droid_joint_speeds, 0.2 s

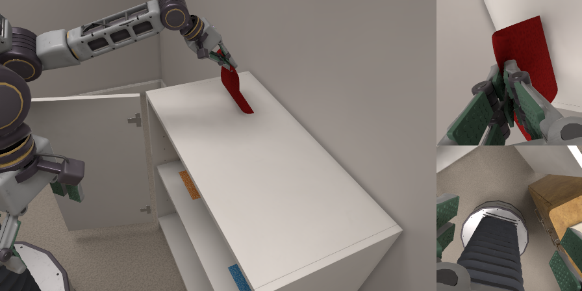R joints 70 21 -77 98 -108 98 -106, 506 23 1040, 0 0 -100, 0 -100 0, 112. L joints 7 24 32 92 11 -65 -83, 565 721 963, 56 44 -71, -56 -42 -71, 2. Torso joints 457. Camera 813 -171 1480, -20 71 -68, 94 34 7

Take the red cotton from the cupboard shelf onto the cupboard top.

[0.00, 0.00, 0.00, -0.01, 0.00, 0.00, 0.00, 0.00, -0.45, -0.28, 0.07, 0.30, -0.05, 0.30, 0.06, 1.00, 0.000]
